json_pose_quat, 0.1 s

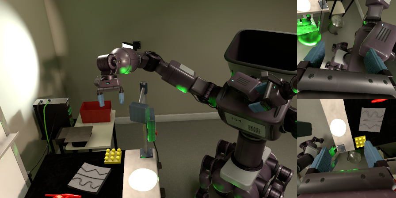R 728 -426 382, 23 31 -92, 63 -77 -11, 79. L 399 69 432, -9 -79 -61, -93 -16 34, 94. Camera 1251 277 862, -65 -60 -48, -67 74 -3
{"right": {"position": [0.728, -0.426, 0.382], "rotation": [0.113, -0.927, -0.317, -0.164], "gripper": 0.079}, "left": {"position": [0.399, 0.069, 0.432], "rotation": [0.387, 0.731, -0.519, 0.216], "gripper": 0.094}}

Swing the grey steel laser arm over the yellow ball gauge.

{"right": {"position": [0.702, -0.399, 0.426], "rotation": [0.103, -0.931, -0.311, -0.162], "gripper": 0.054}, "left": {"position": [0.398, 0.069, 0.432]}}
